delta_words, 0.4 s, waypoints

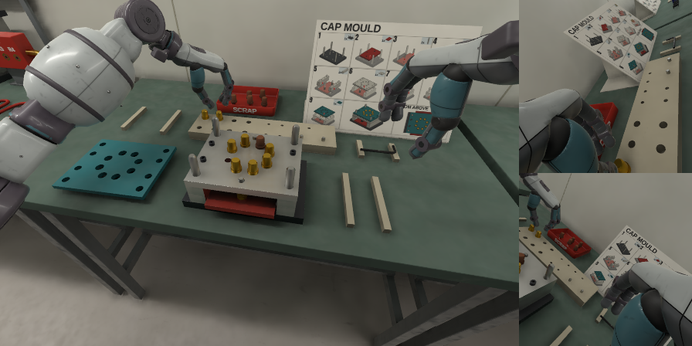R 244 218 331, -1 99 12, -9 -12 99, 70, tips 22 13 153, 33 103 155, 9 103 154. L -125 324 639, 10 99 8, -86 12 -50, 20, tips 21 -38 153, 34 -78 155, 9 -78 154. Base. Camera 412, 0 70 72, 100 0 0

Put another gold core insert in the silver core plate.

R down 1 away 1 tipaway 0 open 1t500500500i500500500m500500500 L left 1 down 15 near 6 tipnear 1 open 1t500500500i500500500m500500500 B500500500
